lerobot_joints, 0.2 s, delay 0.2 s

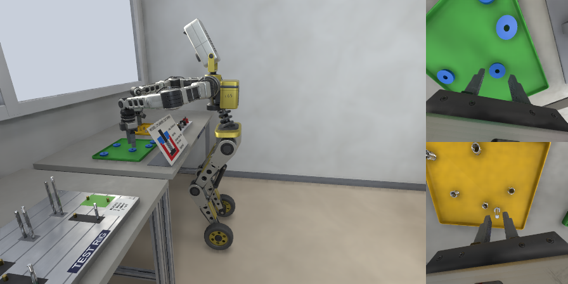R joints 88 -7 -99 45 -85 83 -146, 536 45 60, 0 0 -100, -31 95 0, 26. L joints 83 74 -92 99 -93 81 -110, 415 400 49, 0 0 -100, -70 71 0, 52. Torso joints 381. Base. Camera -151 1414 449, 12 -93 -34, -99 -13 0
{"right_j1.pos": 88.3, "right_j2.pos": -6.9, "right_j3.pos": -98.8, "right_j4.pos": 44.7, "right_j5.pos": -85.0, "right_j6.pos": 82.9, "right_j7.pos": -146.4, "right_grip.pos": 23, "left_j1.pos": 83.0, "left_j2.pos": 74.2, "left_j3.pos": -92.3, "left_j4.pos": 99.1, "left_j5.pos": -93.3, "left_j6.pos": 81.5, "left_j7.pos": -110.1, "left_grip.pos": 48, "t1.pos": 381.3, "forward.pos": 0.0, "left.pos": 0.0, "turn_left.pos": 0.0}

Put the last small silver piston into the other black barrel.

{"right_j1.pos": 86.9, "right_j2.pos": -7.3, "right_j3.pos": -99.3, "right_j4.pos": 43.9, "right_j5.pos": -85.6, "right_j6.pos": 81.7, "right_j7.pos": -146.7, "right_grip.pos": 23, "left_j1.pos": 83.0, "left_j2.pos": 74.2, "left_j3.pos": -92.3, "left_j4.pos": 99.1, "left_j5.pos": -93.3, "left_j6.pos": 81.4, "left_j7.pos": -110.1, "left_grip.pos": 48, "t1.pos": 381.4, "forward.pos": 0.0, "left.pos": 0.0, "turn_left.pos": 0.0}
